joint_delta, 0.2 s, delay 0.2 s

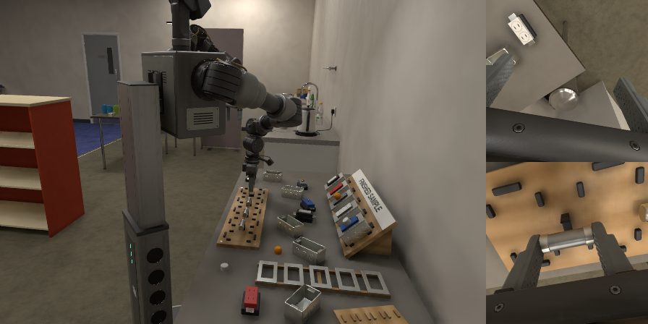R joints 72 -10 -113 81 -67 -14 42, 401 47 63, 0 0 -100, -65 -76 0, 53. L joints -51 142 28 108 -48 19 150, 501 386 318, 0 0 -100, 0 100 0, 110. Torso joints 929. Base. Camera -419 -1137 619, 52 80 -29, 84 -54 2

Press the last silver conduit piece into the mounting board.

R493497495486506500490489 L500500500500500500500500 B500500500
